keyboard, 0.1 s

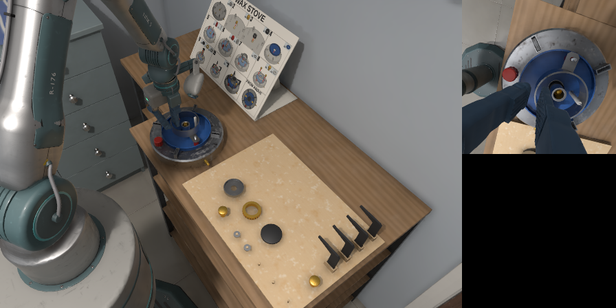R -173 778 737, 1 100 1, 82 -1 58, 14. Camera 893, 0 78 62, 100 1 0

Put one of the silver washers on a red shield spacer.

> d2 r8 s5 q2
